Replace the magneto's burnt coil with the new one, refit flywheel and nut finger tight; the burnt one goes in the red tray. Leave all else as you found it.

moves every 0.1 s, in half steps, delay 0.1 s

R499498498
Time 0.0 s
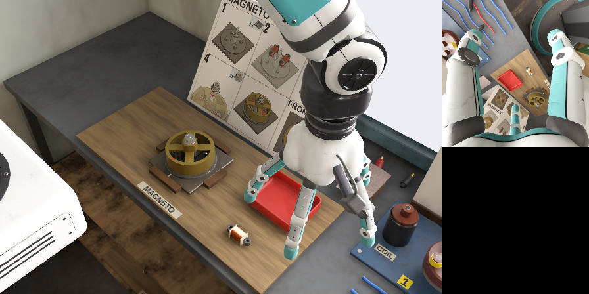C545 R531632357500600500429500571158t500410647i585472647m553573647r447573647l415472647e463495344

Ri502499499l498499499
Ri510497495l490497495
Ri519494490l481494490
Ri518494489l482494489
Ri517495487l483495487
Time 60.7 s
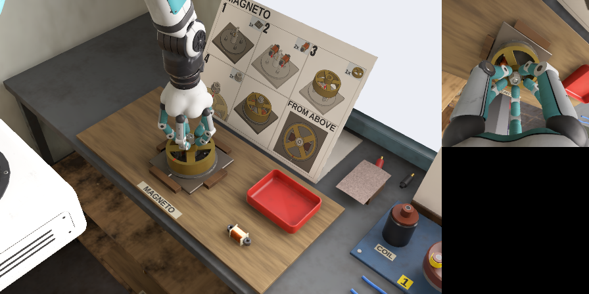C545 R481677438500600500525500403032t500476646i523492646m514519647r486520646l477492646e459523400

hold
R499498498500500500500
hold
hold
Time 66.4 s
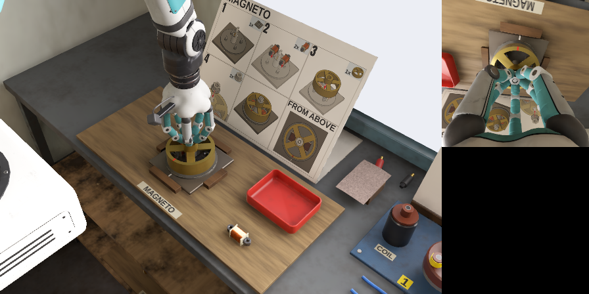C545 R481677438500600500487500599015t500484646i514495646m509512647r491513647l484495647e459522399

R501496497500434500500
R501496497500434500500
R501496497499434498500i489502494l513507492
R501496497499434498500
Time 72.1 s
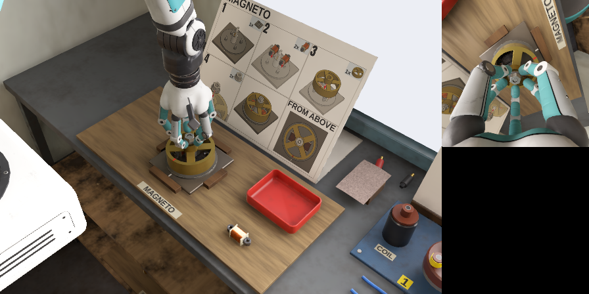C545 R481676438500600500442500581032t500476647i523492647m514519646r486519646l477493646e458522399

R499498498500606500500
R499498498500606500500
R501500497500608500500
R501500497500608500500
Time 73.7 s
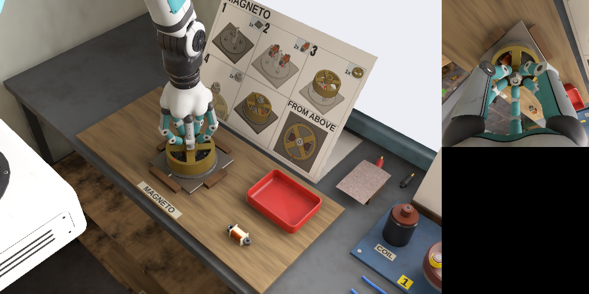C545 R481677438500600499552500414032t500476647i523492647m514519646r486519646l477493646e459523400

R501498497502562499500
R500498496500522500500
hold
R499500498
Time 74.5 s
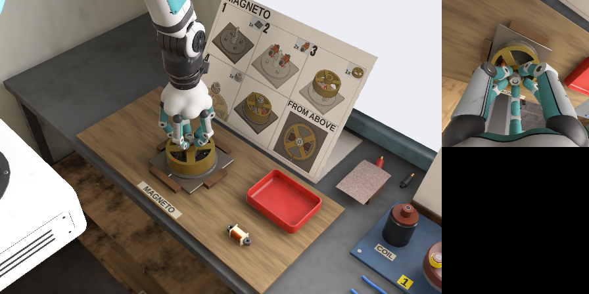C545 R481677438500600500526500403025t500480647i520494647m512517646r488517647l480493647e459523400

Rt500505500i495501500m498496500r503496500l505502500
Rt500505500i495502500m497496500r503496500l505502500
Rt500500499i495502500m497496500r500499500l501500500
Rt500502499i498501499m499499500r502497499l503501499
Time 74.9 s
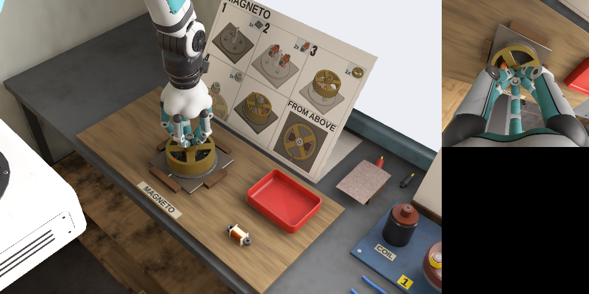C545 R481677438500600500526500403019t500483647i516495648m510514647r489515648l483494648e458523400

Rt500506497i494502496m497495497r505493496l508502496
Rt500507497i493502495m496494495r506492495l510503495
Ri493502496
Rt500507497i493502497m495494496r506491495l510504494
Rt500508496i492502496m495493496r506490494l512504493
Rt500509496i491502495m494492495r507489493l513505493
Rm493492494l513505492
R501498497500494500500i490502495
R501498497500462500500
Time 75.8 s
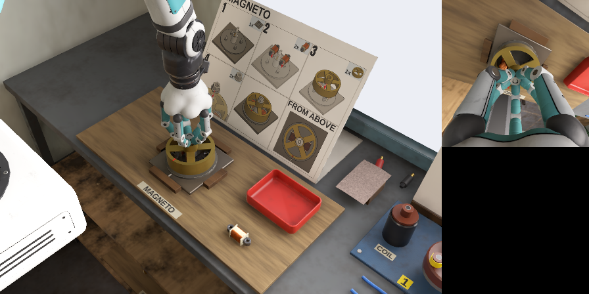C545 R481677438500600500528500404015t500485647i514496646m509512646r491513647l484495647e458523400

R501498497500426500500t500507496i492501496m495494496r506490494l511504494
R501498497500410500500i494501497m495495497r505491495l510504495
R501498497500408500500i492501496m495494496r506490494l511504493
R501498497500408500500t500508496i491501496m494493495r506489493l513505493
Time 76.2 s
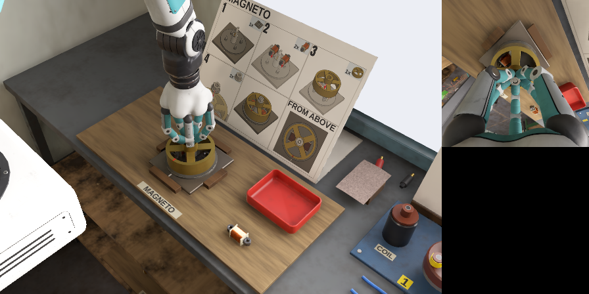C545 R481677438500600500578500437015t500484647i514496646m509513646r490513647l484495647e458523400

R501498497500408500500t500509495i491501495r507488492l513506492
R501498497500406500500m494492495
R501496497500406500500r507489493
R501496497500408500500
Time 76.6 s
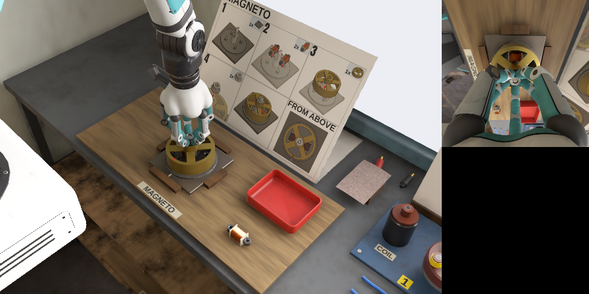C545 R481677438500600500600500503015t500484647i514495646m509512646r491513646l484495647e458522399

R501496497500408500500
R501496497500408500500
R499496498500408500500
R501496497500408500500
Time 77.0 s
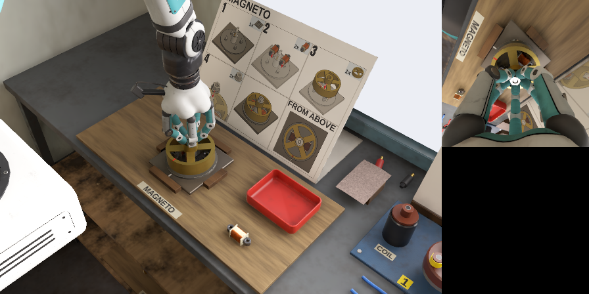C545 R481677438500600500575500566015t500484646i514495646m509512646r491513646l484495647e458522399

R501496497500408500500
R501496497500408500500
R501496497500406500500
R499496498500406500500i491501496m493493495r506488493l514506492
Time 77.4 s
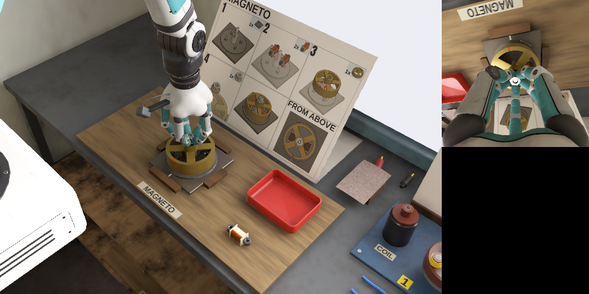C545 R481677438500600500515500599015t500485646i514495646m509512646r491513646l484495647e459522399

R499496498500408500500
R501496497500408500500
R501496497502408499500
R499496498502408499500
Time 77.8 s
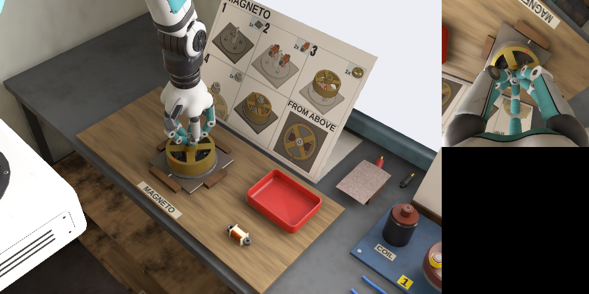C545 R481677438499600500448500586015t500485646i514495646m509512646r491513646l484495647e459522399

R499496498499408498500
R499496498499406498500
R499494498500406500500
R501494497501408502500
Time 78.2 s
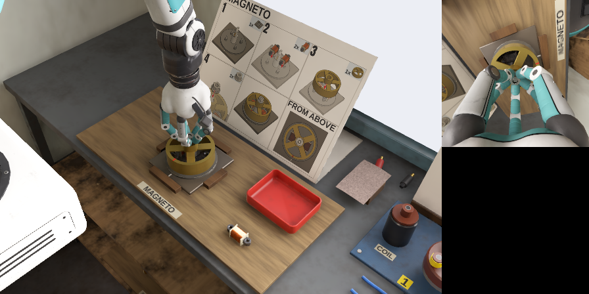C545 R481677438500600499405500532015t500484647i514495646m509512646r491513646l484495647e458522399

R501494497502408499500
R499494498502408499500
R499494498500408500500
R499494498500408500500
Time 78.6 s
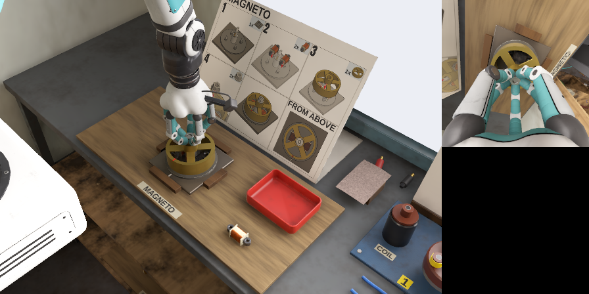C545 R481677438500600500407500464015t500484646i514495646m509512646r491513646l484495647e458522399

R499494498500414500500
R499494498500446500500
hold
hold
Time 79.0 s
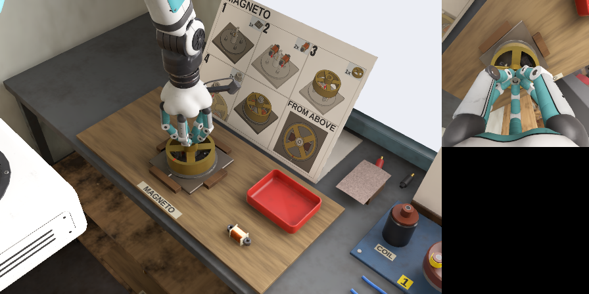C545 R481677438500600499429500429015t500484646i514495646m509513646r491513646l484495647e458522399

hold
Rt499509495i492500496m494493495r505487492l515506491
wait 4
Rt500505498i496500498m497496498r503493497l508503496
Rt500501500i499500500m500499500r500499500l501500500
Rt500499500i501500500m500501500r499500500l499500500
Rm500501499r500500499
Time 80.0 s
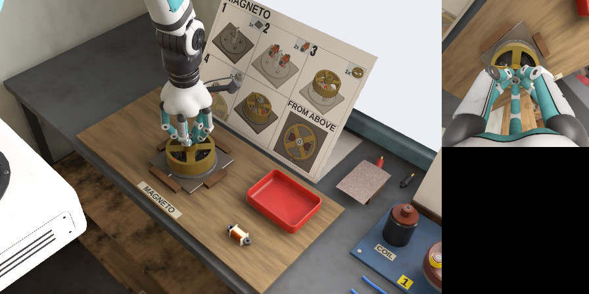C545 R481676438500600499429500429018t500483647i516495647m510513647r490514647l483494648e458522399

Rt500499499i500500499m500501499r500500499l499500499
Ri501499499r499501499
Rt500496500i504498500m502503500r497504500l496499500
Rt500494500i507498500m504505500r496505500l494498500
Ri505499500
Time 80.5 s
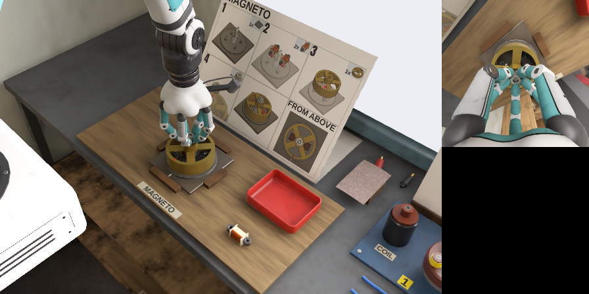C545 R481676438500600500429500429024t500480647i519493646m511515646r488517646l481494647e458522399

Rm502503501l497499500
hold
hold
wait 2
R501498497501544502500
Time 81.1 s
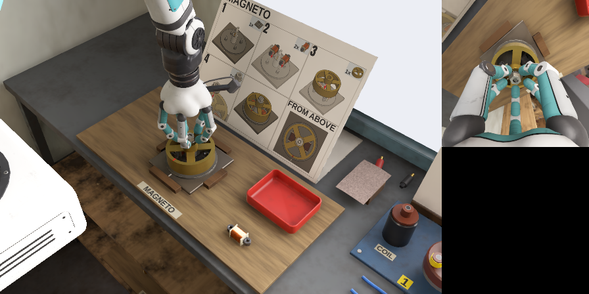C545 R481676438500600499429500430032t500476647i522493646m514519647r486520646l477492647e458522399

R501498497501588502500
R501498497500604500500
R498500496499606498500
R498500496500608500500
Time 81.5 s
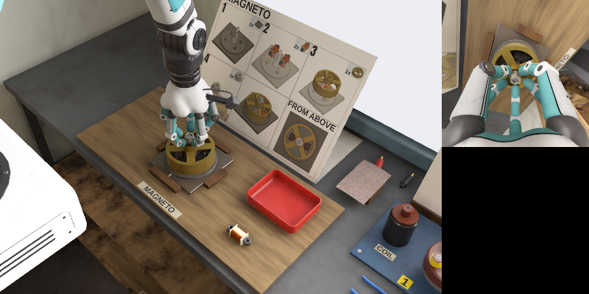C545 R481676438500600500400500494032t500476647i522493646m514519647r486520646l477492647e458522399

R499498498500608500500
R501498497500606500500
R501498497500606500500
R501498497500606500500
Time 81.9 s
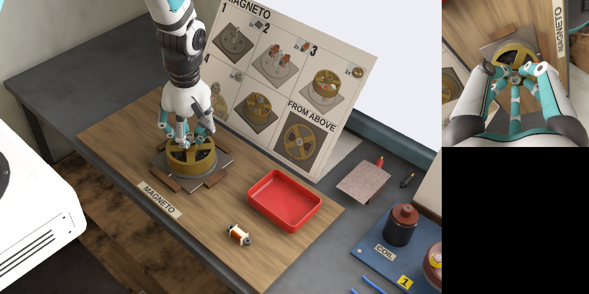C545 R481676438500600500427500568032t500476647i522493646m514519647r486520646l477492647e458522399

R499498498500606500500
R499498498500606500500
R501500497500608500500
R501500497500608500500
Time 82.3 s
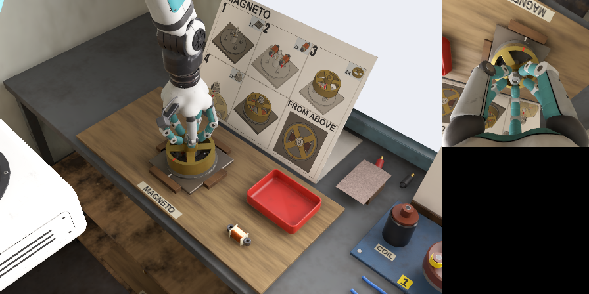C545 R481676438500600500498500600032t500476647i522493646m514519647r486520646l477492647e458522399

R501498497500606500500
R499498498500606500500
R498498496500606500500
R498500496500606500500
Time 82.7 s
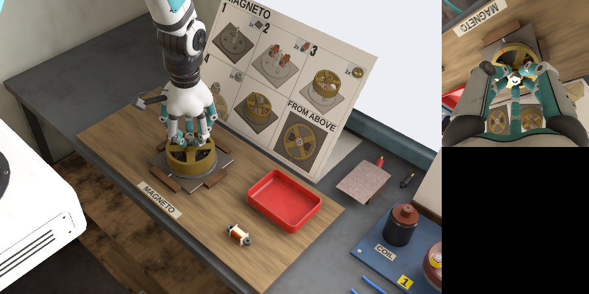C545 R481677438500600500571500571032t500476647i522493646m514519647r486520646l477492647e458522399

R501498497500608500500
R501498497500608500500
R501498497502606499500
R499500498502604499500
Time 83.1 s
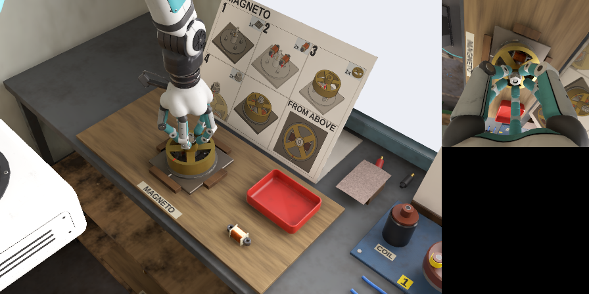C545 R481677438500600500600500498032t500476647i522493646m514519647r486520646l477492647e458522399

R499498498500602500500
R500498496500604500500
R500498496500606500500
R501500497500606500500
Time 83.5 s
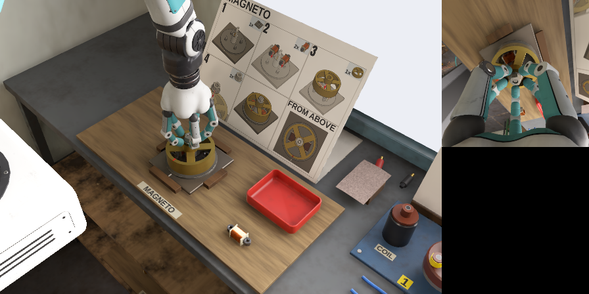C545 R481677438500600500569500427032t500476647i522493646m514519647r486520646l477492647e458522399

R499500498500602500500
R499498498500566500500
R501498497500524500500
R501498497
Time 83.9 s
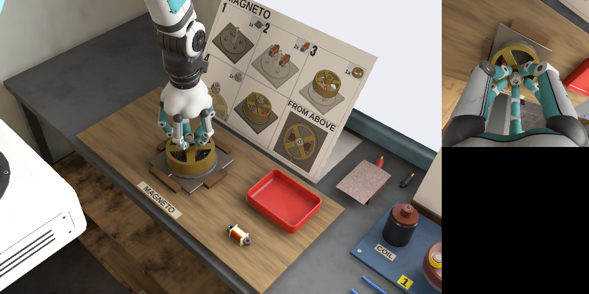C545 R481677438500600500526500403032t500476647i522493646m514519647r486520646l477492647e459523400

hold
Rt500502500m499499500r500499500l502501500
Rt500505500i496501501m497496500r502496500l505502500
Rt500505500m497496500r503496500
Rt500505500i496501500m497495500r503496500l505502500
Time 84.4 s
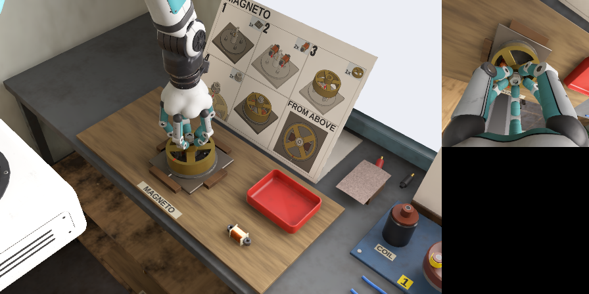C545 R481677438500600500526500403025t500480647i520493647m512517647r487517647l481494647e459523400

Rt500505500i494502500m496495500r503496500l505502500
Rt500505500i494502500m496495500r503496500l506502500
Rt500500499i494502500m499499499r503496500l501500499
Rt500503498i497501498m497496497r502497498l505501497
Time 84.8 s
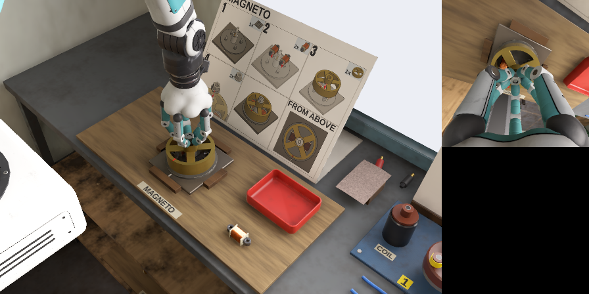C545 R481677438500600500526500404019t500483647i516495648m510514648r490514648l483495648e458522399

Rt500507496i493502495m494492494r505493495l510503494
Ri492503495
Rm495493496r505493495l510503495
Rt500507497r505492495l511504495
Rt500508496i493502496m494492496r506491494l512504493
Rt500509496i491503495m494491495r506490494l514505493
hold
R498500496500496500500
R498500496500466500500
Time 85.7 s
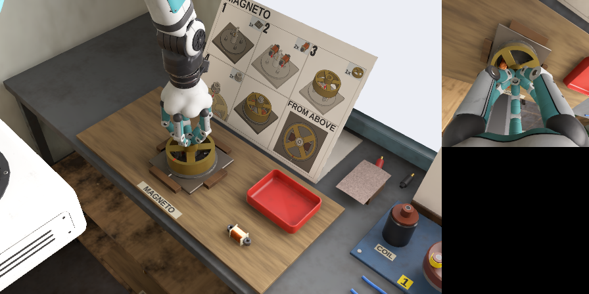C545 R481677438500600500527500404015t500485647i514495646m509512646r491513646l484495647e458522400

R498500496501430502500t500509495r506489493l513505492
R498500496501410502500
R500500496500406500500
R500500496500406500500
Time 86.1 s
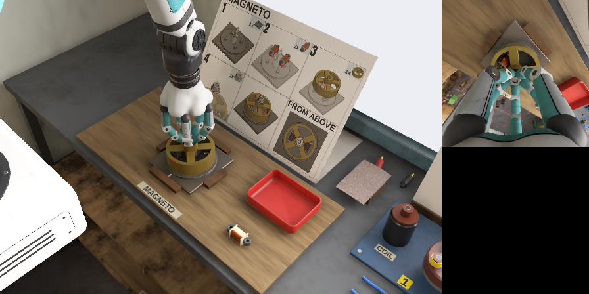C545 R481677438500600500571500429015t500485647i514495646m509512646r491513646l484495647e458522399

R499498498501406502500
R501498497501406502500
R500498496500408500500i490502495r505488493
R500498496500408500500
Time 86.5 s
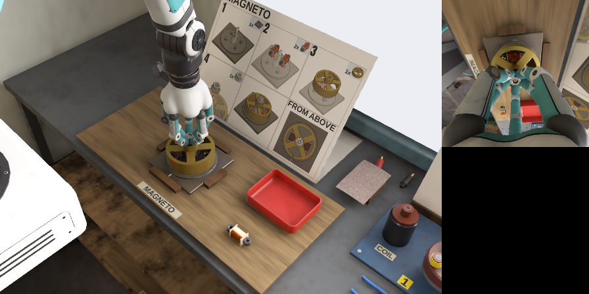C545 R481677438500600500600500492015t500485647i514495646m509512646r491513646l484495647e458522399

R501498497500406500500
R501498497498408501500
R501498497498408501500
R501498497500408500500
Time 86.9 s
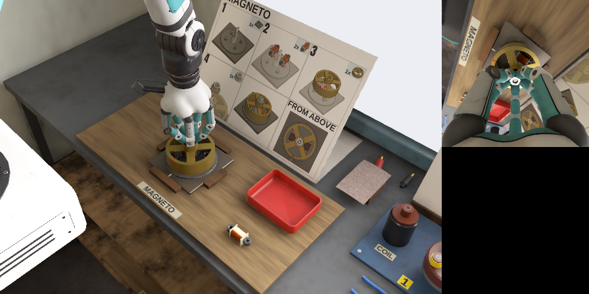C545 R481677438500600500582500558015t500484647i514495646m509512646r490513646l484495647e458522399

R501498497500408500500i491502495m494492495l514506492
R501498497500406500500
R501498497500406500500
R499496498500408500500
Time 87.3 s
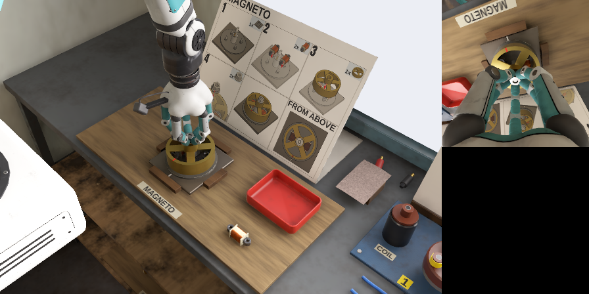C545 R481676438500600500525500597015t500484647i514495646m509512646r490513646l484495647e458522399

R499496498500408500500
R501496497500408500500
R501496497500408500500i491501495m495493496r505488493
R499496498500408500500
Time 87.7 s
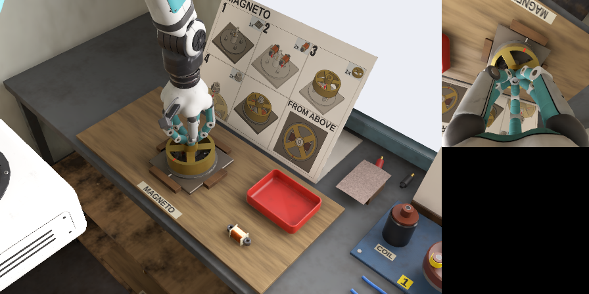C545 R481676438499600500458500591015t500485647i514495646m508512646r490513646l484495647e459522399

R499496498502406499500
R499496498502406499500
R499496498500408500500
R500496500499408498500
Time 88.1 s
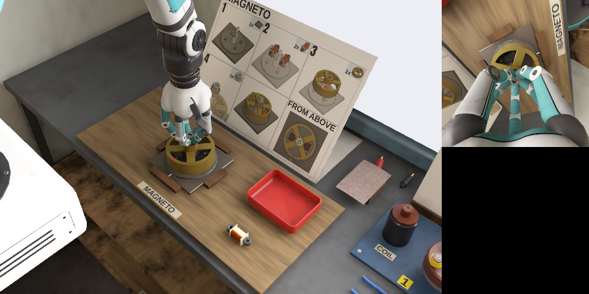C545 R481676438500600500409500542015t500484647i514495646m509512646r490513646l484495647e458522399

R500496500502408499500
R499496498502408499500
R499496498500408500500
R499496498500408500500
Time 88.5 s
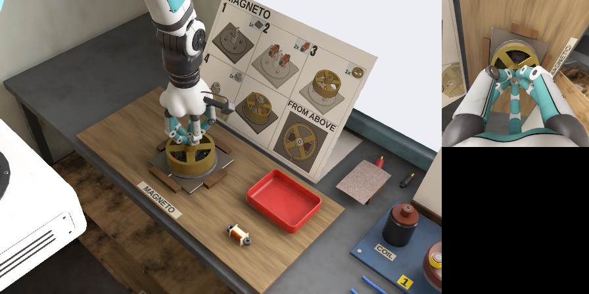C545 R481676438500600500404500474015t500484647i514495646m509512646r490513646l484495647e458522399

R499496498500412500500m495493496l514507491
R499496498500442500500
hold
R499496498503496501500
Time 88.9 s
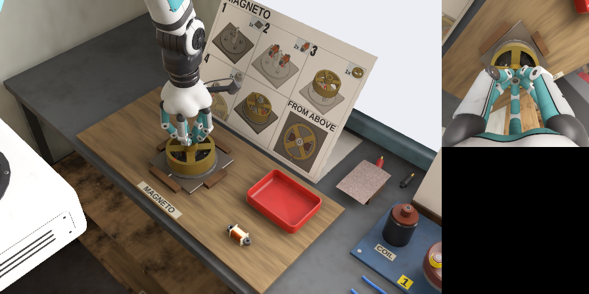C545 R481676438500600499429500429015t500484647i514495646m509512646r490513646l484495647e458522399

Rt499510494m495494496
hold
R499496498500502500500
hold
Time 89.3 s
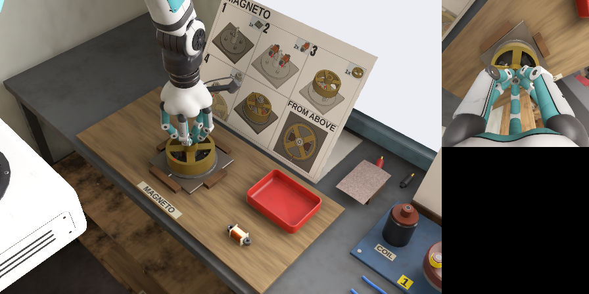C545 R481676438500600500430500429015t500484646i514495646m509512646r490513646l484495647e458522399

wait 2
Rt499510495i491501496m495494497l515506491
Rt499508495i493501496m496495497r504490494l513505492
Rt500503498i497500499m498498499r502496498l505502497
Rt500500499i500500499m500501500r499500500l499500500
Rt500499500i501500500r499500500
Rm500501500r499500500
Rt500499500r499501500l499500500
Rt500498500i502499500m501502500r499502500l498499500
Rt500494500i506498500m504506499r497505500l494498500
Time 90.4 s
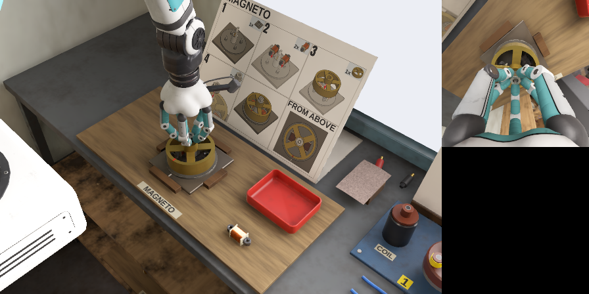C545 R481676438500600500430500429020t500482647i517495647m510514647r489515647l482495647e458522399

Ri507498500
Ri505499500m503504500
hold
hold
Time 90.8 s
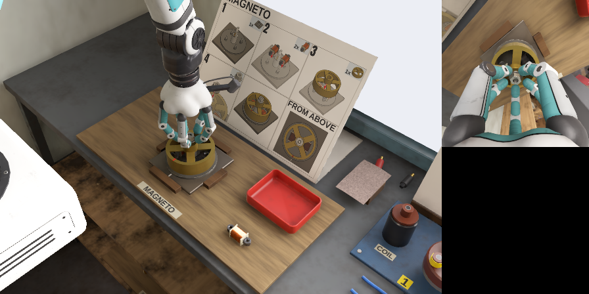C545 R481676438500600500430500429031t500476647i523493646m514519646r486519647l477493647e458522399

hold
Rl500500499
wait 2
R501498497500544500500
R501498497500590500500
R499498498500606500500
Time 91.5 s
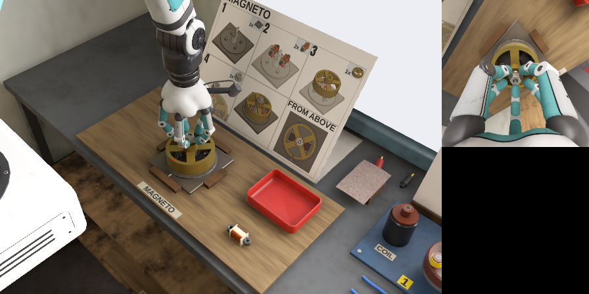C545 R481676438500600500410500456032t500476647i523493646m514519647r486519647l477493646e458522399

R499498498500606500500
R501500497500606500500
R500500496500608500500
R500498496500608500500
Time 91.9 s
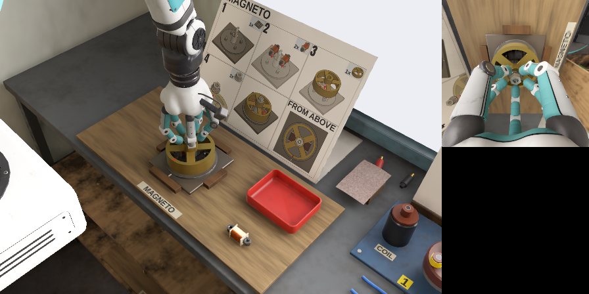C545 R481676438500600500406500534032t500476647i523493646m514519647r486519647l477493646e458522399

R499498498500606500500
R499498498500606500500
R499498498500606500500
R501498497500606500500
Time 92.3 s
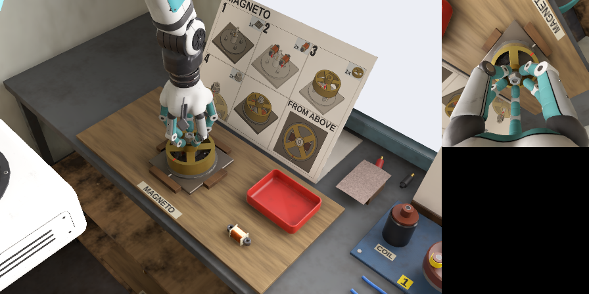C545 R481676438500600500459500591032t500476647i523493646m514519647r486519647l477493646e458522399

R501500497500606500500
R501500497500608500500
R499498498500608500500
R498498496500606500500
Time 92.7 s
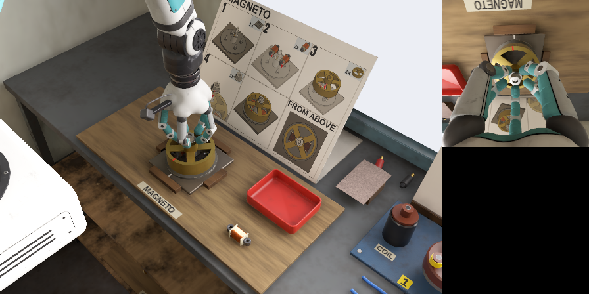C545 R481676438500600500538500593032t500476647i523493646m514519647r486519647l477493646e458522399

R498498496500606500500
R501498497500606500500
R501498497500606500500
R501500497500606500500
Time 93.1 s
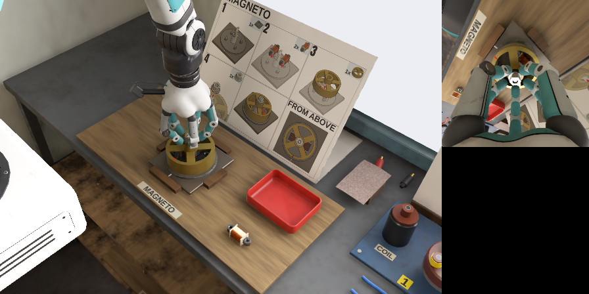C545 R481676438500600500593500537032t500476647i523493646m514519647r486519647l477493646e458522399

R501500497502608499500
R501498497502608499500
R498498496500606500500
R499498498500606500500
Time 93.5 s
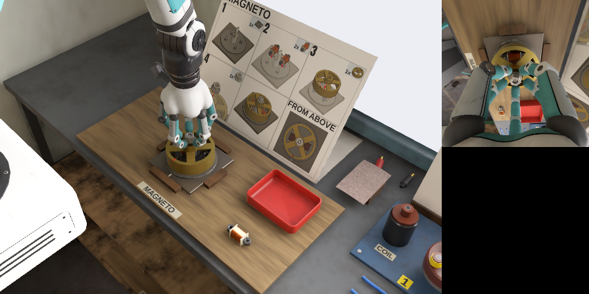C545 R481677438500600500591500459032t500476647i523493646m514519647r486519647l477493646e458522399

R499498498500606500500
R501498497500606500500
R501498497500600500500
R501498497500562500500
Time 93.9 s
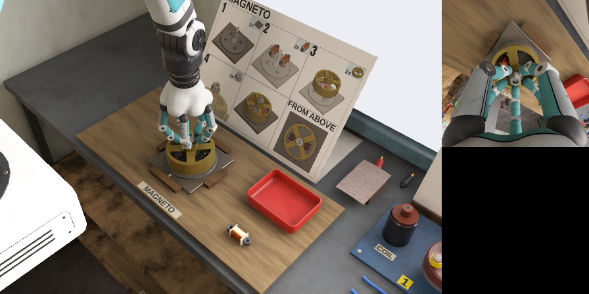C545 R481677438500600500535500406032t500476647i523493646m514519647r486519647l477493646e458522399

R499498498500522500500
hold
hold
Rt500502500i499500500m499499500r501498500l501500500
Rt500505500i495501500m497496500r503496500l504501500
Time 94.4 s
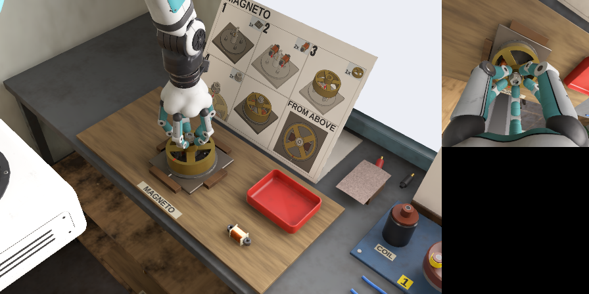C545 R481677438500600500526500403031t500477647i523493646m514519647r486519647l477493646e458522399

Rt500505500r503496500
Rt500505500i495501500m497496500r503495500l504501500
Rt500505500i495502500m497496500r503495500l504501500
Rt500505500i495502500m497496500r500499500l504501500
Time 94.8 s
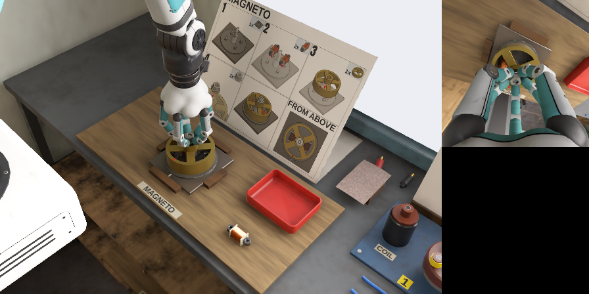C545 R481677438500600500526500403020t500483647i517494647m511515647r489515647l481494646e458522399

Rt500500499i495502500m500500499r500500499l505501500
R500500496t500499499i499500500m500500499l505501500
Rt500504498i496501497m497496497r504495497l503501498
Rt500508497i492503495m494492496r507491495l507503495
Ri491503495m494492496l507503495
